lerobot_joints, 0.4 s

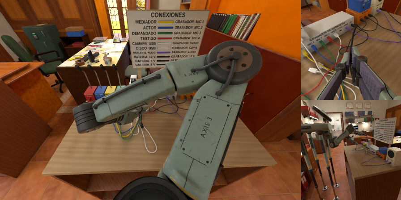R joints 41 124 -80 146 82 -114 -37, 594 37 139, 65 -54 -53, -66 -75 -4, 3. Torso joints 618. Base. Head 0 41. Camera 240 0 505, 75 0 -66, 0 -100 0
{"j1.pos": 41.5, "j2.pos": 124.2, "j3.pos": -80.3, "j4.pos": 145.5, "j5.pos": 82.2, "j6.pos": -113.7, "j7.pos": -36.6, "grip.pos": 2, "t1.pos": 617.7, "forward.pos": 0.0, "left.pos": 0.0, "turn_left.pos": 0.0, "pan.pos": 0.1, "tilt.pos": 41.2}

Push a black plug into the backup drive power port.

{"j1.pos": 43.3, "j2.pos": 124.1, "j3.pos": -79.3, "j4.pos": 144.7, "j5.pos": 81.2, "j6.pos": -113.2, "j7.pos": -39.1, "grip.pos": 0, "t1.pos": 617.7, "forward.pos": 0.0, "left.pos": 0.0, "turn_left.pos": 0.0, "pan.pos": 0.1, "tilt.pos": 41.2}
